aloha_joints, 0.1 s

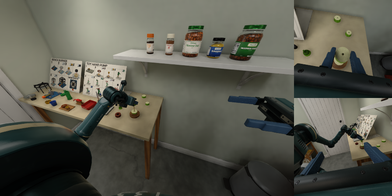R joints 43 27 -14 96 -59 87 -46, 440 -93 1082, -20 98 -7, 98 20 -5, 110. L joints 10 38 7 120 -147 82 14, 508 372 896, 73 3 -68, 3 -100 0, 39. Torso joints 330. Base. Camera 106 43 1276, 72 41 -56, 49 -87 0
[0.179, 0.658, 0.121, 2.086, -2.567, 1.423, 0.247, 0.36, 0.749, 0.468, -0.238, 1.679, -1.035, 1.510, -0.799, 1.00, 0.330, 0.000, 0.000, 0.000]

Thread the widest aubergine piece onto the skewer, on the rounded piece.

[0.171, 0.655, 0.121, 2.085, -2.570, 1.415, 0.245, 0.31, 0.748, 0.468, -0.237, 1.680, -1.035, 1.510, -0.799, 1.00, 0.330, 0.000, 0.000, 0.000]
